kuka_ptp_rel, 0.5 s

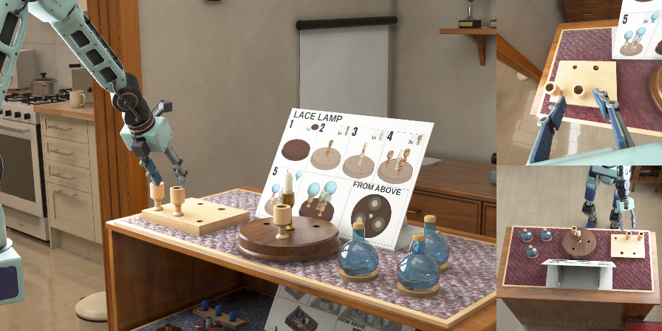R joints -28 20 -3 118 48 9 124, 537 280 138, 48 35 -81, 59 -80 0, 63. Torso joints 430. Camera -153 -1380 546, 47 86 -21, 87 -48 -2

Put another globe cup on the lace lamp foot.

PTP_REL {A1 3.65, A2 5.54, A3 4.88, A4 -3.15, A5 2.57, A6 -3.07, A7 -3.26}
GRIP(54.0)
